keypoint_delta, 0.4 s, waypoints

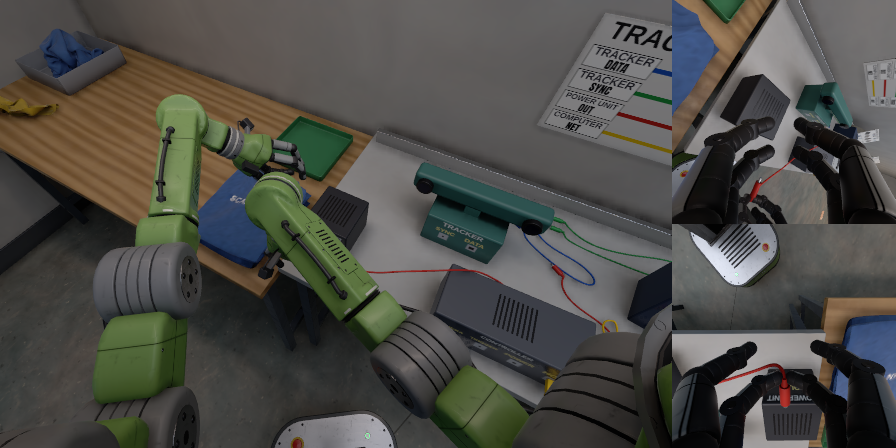R -82 652 347, 5 99 9, -88 0 47, 59, tips 18 -37 147, 18 38 147, -18 8 143, -18 -8 143. L -93 548 525, 69 70 18, 71 -71 4, 20, tips 18 18 146, 18 -18 147, -18 -18 147, -18 18 147. Base. Head -6 55. Camera 1664, 0 82 57, 100 0 0

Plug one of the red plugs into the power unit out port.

R502500501503501498495500502t500500500i500500500m500484492r500516492 L502500501497504500503497500i500501500m500500500r500500500 B500500500 E500500
